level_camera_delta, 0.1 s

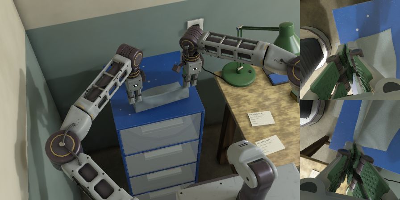R 105 1117 998, -1 100 0, -32 0 95, 2. L -119 1117 923, 0 100 -1, -32 1 95, 2. Camera 1466, -4 77 63, 100 5 0

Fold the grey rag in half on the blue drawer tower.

R498504510502499500498 L498503508502500500498
